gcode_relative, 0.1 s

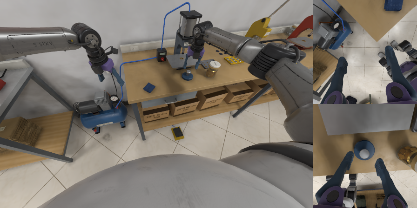R 648 -385 95, 9 -3 -100, -32 -95 0, 58. L 567 96 145, 10 -6 -99, -52 -85 0, 100. Camera 111 -18 508, 58 -15 -80, -25 -97 0

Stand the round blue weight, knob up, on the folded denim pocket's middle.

T1 G91 G1 X1.6 Y-0.3 Z-14.1
